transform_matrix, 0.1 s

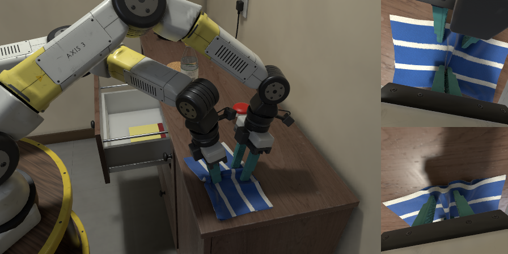R 556 -465 240, -17 13 -98, -60 -80 0, 43. L 497 -419 240, 17 -12 -98, -60 -80 0, 5. Camera -87 -698 884, 68 42 -60, 52 -85 0
right matrix: 0.784 -0.597 -0.169 0.556 -0.583 -0.802 0.126 -0.465 -0.211 0.000 -0.977 0.240; gripper: 0.043
left matrix: 0.781 -0.600 0.173 0.497 -0.587 -0.800 -0.124 -0.419 0.213 -0.005 -0.977 0.240; gripper: 0.005

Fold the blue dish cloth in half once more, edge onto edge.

right matrix: 0.784 -0.597 -0.171 0.555 -0.583 -0.803 0.125 -0.465 -0.212 0.002 -0.977 0.237; gripper: 0.051
left matrix: 0.782 -0.600 0.171 0.496 -0.587 -0.800 -0.121 -0.418 0.209 -0.006 -0.978 0.235; gripper: 0.006
